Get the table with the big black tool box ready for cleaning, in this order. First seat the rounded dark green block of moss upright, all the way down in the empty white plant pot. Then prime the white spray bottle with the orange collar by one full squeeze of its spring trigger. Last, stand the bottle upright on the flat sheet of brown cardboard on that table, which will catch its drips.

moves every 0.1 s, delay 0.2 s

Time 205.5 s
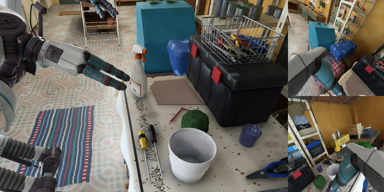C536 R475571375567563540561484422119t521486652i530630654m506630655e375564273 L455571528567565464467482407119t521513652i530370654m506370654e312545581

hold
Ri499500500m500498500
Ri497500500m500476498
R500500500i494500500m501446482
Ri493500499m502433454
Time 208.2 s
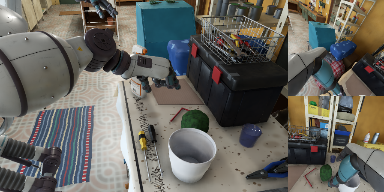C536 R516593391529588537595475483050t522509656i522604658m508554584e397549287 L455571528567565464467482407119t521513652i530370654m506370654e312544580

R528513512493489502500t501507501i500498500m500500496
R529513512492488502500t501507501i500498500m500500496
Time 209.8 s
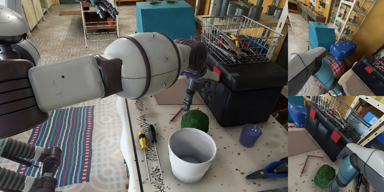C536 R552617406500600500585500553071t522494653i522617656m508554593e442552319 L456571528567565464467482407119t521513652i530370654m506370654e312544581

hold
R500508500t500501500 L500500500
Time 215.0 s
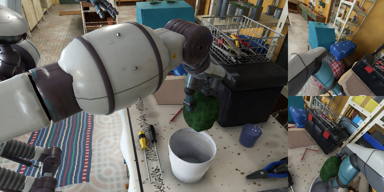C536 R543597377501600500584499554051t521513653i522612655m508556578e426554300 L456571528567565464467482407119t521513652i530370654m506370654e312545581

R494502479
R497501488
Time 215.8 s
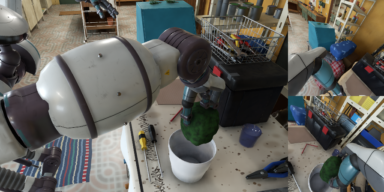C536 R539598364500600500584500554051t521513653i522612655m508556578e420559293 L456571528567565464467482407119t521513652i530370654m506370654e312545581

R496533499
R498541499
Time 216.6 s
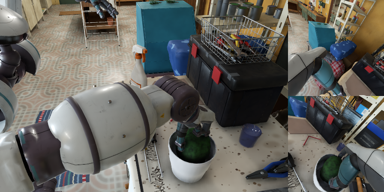C536 R538626363500600500585500553051t521513653i522612655m508556578e420568288 L456571528567565464467482407119t521513652i530370654m506370654e312545581

R500523500
R500517500
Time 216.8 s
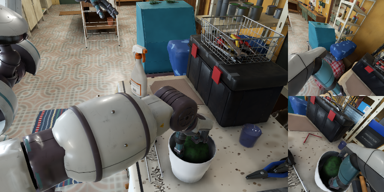C536 R538633363500600500585500553051t521513653i522612655m508556578e421570287 L455571528567565464467482407119t521513652i530370654m506370654e312545581

R499508500t502517499
R499502500
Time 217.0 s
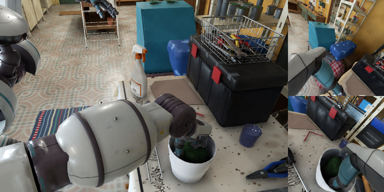C536 R538637363500600500585500553050t521513653i522612655m508556578e421572287 L456571528567565464467482407119t521513652i530370654m506370654e312545581

hold
hold
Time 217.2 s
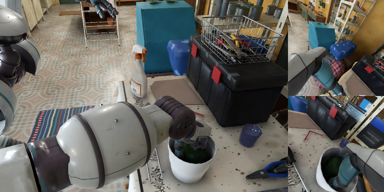C536 R538638363500600500585500553050t521513653i522613655m508556578e421572287 L455571528567565464467482407119t521513652i530370654m506370654e312545581

Rt502512500i501488501
Rt500504500i500496500
Rt499500500i500501500
Rt500499500
hold
Rt500499500i500501500
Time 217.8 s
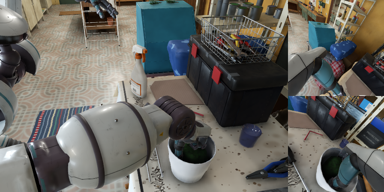C536 R538638363500600500585500553052t521512653i521615655m508556578e421572287 L455571528567565464467482407119t521513652i530370654m506370654e312545581

Rt500496500i500503500
hold
Rt500495500i500503501
Ri500503500
Ri500504499
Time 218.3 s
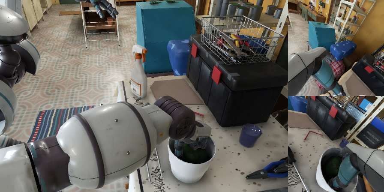C536 R538638363500600500585500553054t521511654i521615655m509555578e421572287 L455571528567565464467482407119t521513652i530370654m506370654e312545581

Rt500497500i500510498m500499514
Rt501500500i500510498
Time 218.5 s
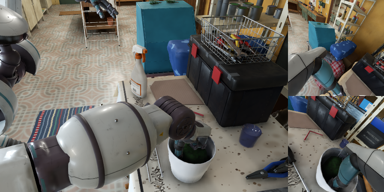C536 R538638363500600500585500553054t521510654i521615657m509555578e421572287 L455571528567565464467482407119t521513652i530370654m506370654e312545581

Rm500500510
Ri499508498
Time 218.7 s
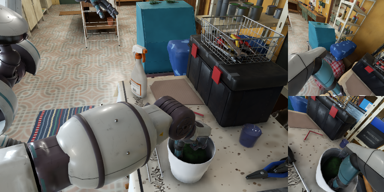C536 R538638363500600500585500553054t521509654i522614657m509553585e421572287 L455571528567565464467482407119t521513652i530370654m506370654e312545581

hold
hold
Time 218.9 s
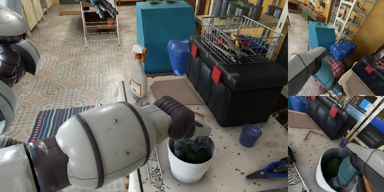C536 R538638363500600500585500553053t521511654i522616657m509554591e421572287 L455571528567565464467482407119t521513652i530370654m506370654e312545581

R501501500
R501495500
R501488500
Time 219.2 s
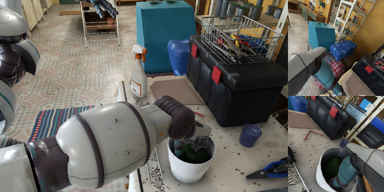C536 R538638363500600500585500553053t521511654i521616657m509554591e421572287 L455571528567565464467482407119t521513652i530370654m506370654e312545581

R500481500
R500476500t500492499
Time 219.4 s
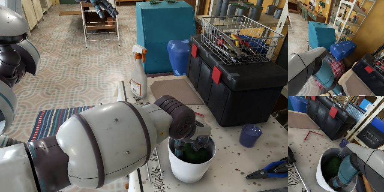C536 R538638363500600500585500553053t522512654i521617656m509554591e421572287 L455571528567565464467482407119t521513652i530370654m506370654e312545581

R500471500
R500470500t500494500
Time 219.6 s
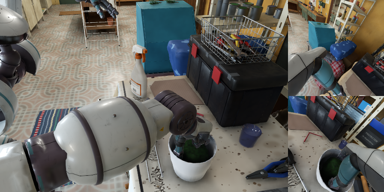C536 R538633363500600500585500553057t522510654i521621655m509554591e421571287 L456571528567565464467482407119t521513652i530370654m506370654e312545581

R500475501
R500483500
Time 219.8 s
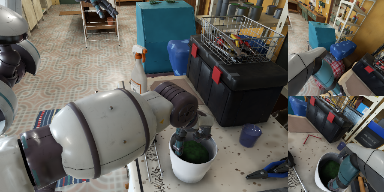C536 R538626363500600500585500553063t521505653i521623655m509554591e420569287 L455571528567565464467482407119t521513652i530370654m506370654e312545581

R501491500t500498500m500500502
Ri501497500
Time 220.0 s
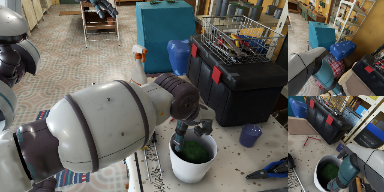C536 R538621363500600500585500553065t521503653i521623655m509554591e420567288 L455571528567565464467482407119t521513652i530370654m506370654e312545581

hold
Ri500497500
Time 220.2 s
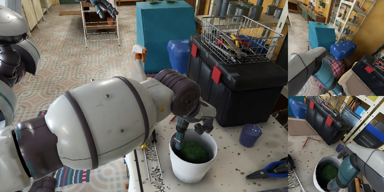C536 R538620363500600500585500553065t521503654i521623655m509554591e420567288 L455571528567565464467482407119t521513652i530370654m506370654e312545581

Ri500497500
R499500500i500496500
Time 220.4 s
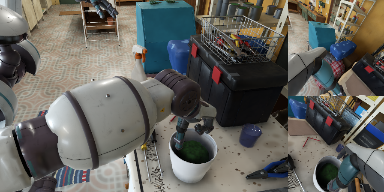C536 R538620363500600500585500553064t521502653i522619655m509554593e420567288 L456571528567565464467482407119t521513652i530370654m506370654e312545581

hold
Ri500502500
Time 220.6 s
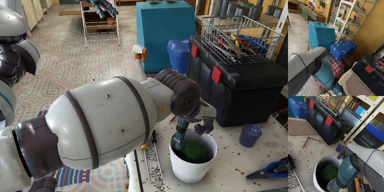C536 R538620363500600500585500553064t521502653i522617655m509554593e420567288 L455571528567565464467482407119t521513652i530370654m506370654e312545581

Rt500501500i500502500m500500499
Ri500501500 Li499500500m500508500
Rm500500498 Li496500500m500532494
Li493500499m501562471
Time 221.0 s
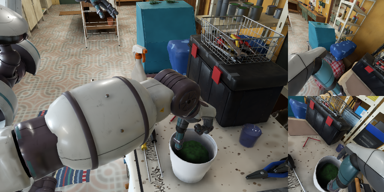C536 R538620363500600500585500553064t521502653i522618655m509554593e420567288 L456571528567565464467482407119t521513652i530370654m506370654e312545581

Li493500499m502563445
hold
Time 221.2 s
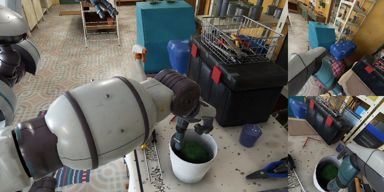C536 R538620363500600500585500553063t522502653i522617655m509554592e420567288 L456571528567565464467482407117t521514652i529371654m506382654e312545581

hold
Lm501503491
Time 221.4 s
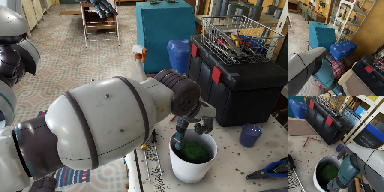C536 R538620363500600500585500553063t522502653i522617655m509554591e420567288 L455571528567565464467482407092t521514652i523371653m507432625e312545581

Lm501501493
R500499500 Lt500499500i500508502
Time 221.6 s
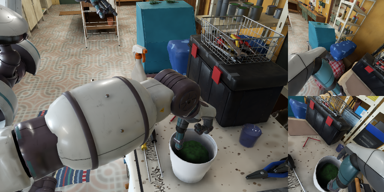C536 R538620363500600500585500553063t522502653i522617655m509554591e420567288 L455571528567565464467482407086t521514652i522371653m508444602e312545581

R500491499t500498500i500501500 L505501497501505500500t500496501
R498480499500501499500t500493500i500504500m500500501 L511502493502511500500t500495501
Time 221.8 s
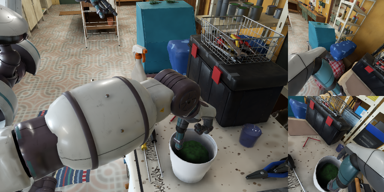C536 R538620363500600500585500553063t522502653i522617655m509554591e420567288 L455571528567565464467482407085t521514652i522371653m508446596e312545581

R495474498500503497500t500490500i500506500m500500502 L519504489503519501500t500493501
R491472497501505495500t500492500i500505500 L523505486504524501500t500494502i500504501m500500499
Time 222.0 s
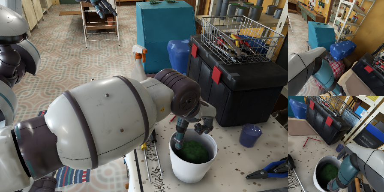C536 R538619363500600500585500553063t522502653i522617655m509554591e419566288 L456571527566566463465483408081t521512652i522377654m509446593e313545581

R488471495501506494500 L522504486504523501500t500498500i500501500m499500500
R488471494501506494500 L518503487503520500500t500499500
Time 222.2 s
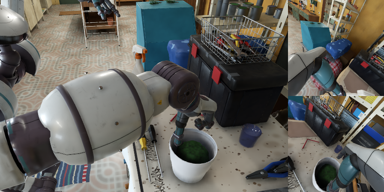C536 R537613362502600500586498551071t521496654i522622655m509554592e417565288 L460572525560567456454484413076t522508653i522378655m509446593e316547584

R488471494501506494500 L518503487502520500500
R487471495501506494500 L520504487503521500500i500499500m501500500
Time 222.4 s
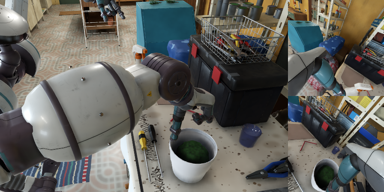C536 R535608362506600501587495548076t521492653i521624655m509554592e413564286 L463573522553569450442486420073t522506654i522380655m509446593e321549586

R488472495501506494500 L521505487503521501500m501500500
R489473495501507494500e486503492 L520504486503520501500
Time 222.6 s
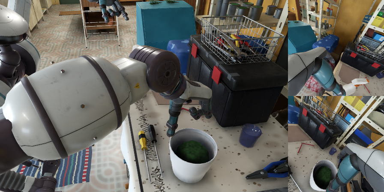C536 R532601360511599501590489543076t521492653i522622655m509554593e409564284 L468574518543571444429488431072t522505654i522380655m508446593e326551588

R488472494501507494500 L519503486502520500500
R488471494501506494500 L519504486502519500500
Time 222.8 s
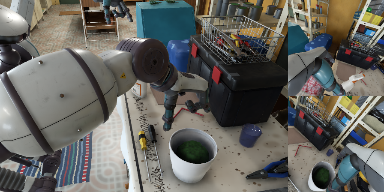C536 R530594359516599501591484539076t521492653i522622655m509554593e406564282 L472575516533573440419489442073t522505654i522379655m509446593e332551589

R488471495501506494500 L520505486503520500500
R488472496501506494500 L522505485503522501500
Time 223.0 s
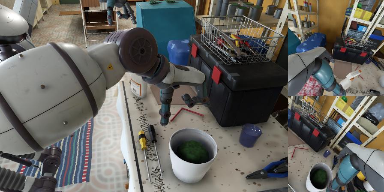C536 R527588358521598501592480534076t521492653i522622655m509554593e403565280 L475576512523574437412490455073t522505654i522379655m509446593e338551589

R488472496501506494500 L522505485503521501500
R489472495501506494500 L521504485502519501500
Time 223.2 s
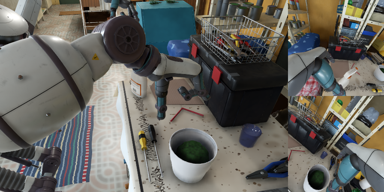C536 R525582357525597501592475529076t521492653i522622655m509554593e400565279 L479577509514576437406490468073t522505654i522379655m509446593e345551589

R488472494501507494500 L520504484502519500500
R487471495501507494500 L521504483503520500500
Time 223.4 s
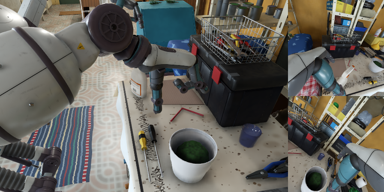C536 R523577356529596501592472526076t521492653i522622655m509554593e397565278 L482578507505577437403490479073t522505654i522379655m509446593e354550588

R489474495501506494500 L522505484503521501500
R492480496501504495500 L521505484503520501500
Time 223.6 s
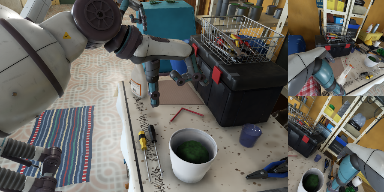C536 R520570355534594500592466520076t521492653i522622655m509554593e395565277 L487579503494579439401490496073t522505654i522379655m509446593e362550587

R496489498 L520505485502519501500
R498495499500501499500 L518503485502519501500
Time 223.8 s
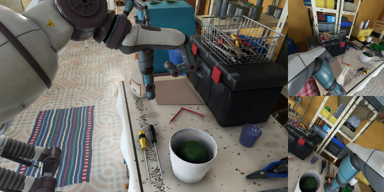C536 R518563354539592499591462515076t521492653i522622655m509554593e393564277 L491580500484581443401489512073t522505654i522379655m509446593e372550584

L518503485503520501500e546510484
L518504485504521501500e551517483
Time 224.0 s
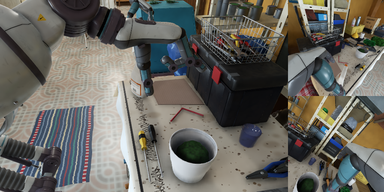C536 R517561353541591499591460514076t521492653i522622655m509554593e392564276 L495581496476582448404488525073t522505654i522379655m509446593e381551581

L517504486503520501500e549520483
L515503488503519501500e544519482
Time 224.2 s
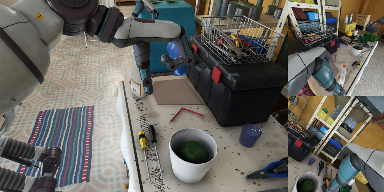C536 R516560353541591499590459513076t521492653i522622655m509554593e392564276 L498582494468583454409487539073t522505654i522379655m509446593e391552578

L512502490504521501500e543516477
L510502490504523501500e545515472
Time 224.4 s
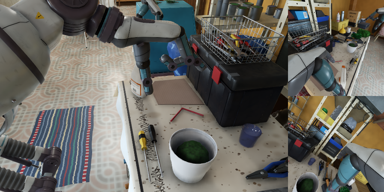C536 R517561353541591499590459513076t521492653i522622655m509554593e392564277 L502583491461584462416485552073t522505654i522379655m509446593e401557574

L508502491504520502500e538515474
L506501494503515502500e526511480
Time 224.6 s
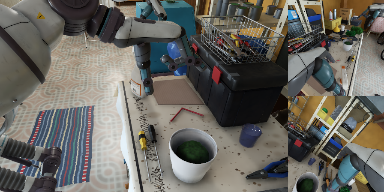C536 R517561353541591498590460513076t521492653i522622655m509554593e392564276 L504584489456585470425483564073t522505654i522379655m509446593e410560569

L502500498502508501500e514503488
L500499500501503500500
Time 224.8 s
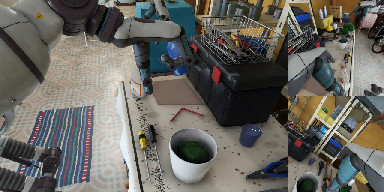C536 R517561353541591499590459513076t521492653i522622655m509554593e392564277 L506584488451585480436481574073t522505654i522379655m509446593e419563564

L498499500
hold
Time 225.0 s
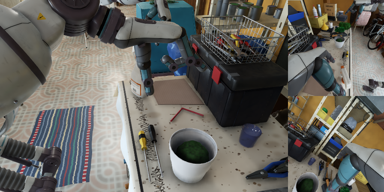C536 R517561353541591499591460513076t521492653i522622655m509554593e392564277 L507584487449585484441479578073t522505654i522379655m509446593e422564561

hold
L501501500
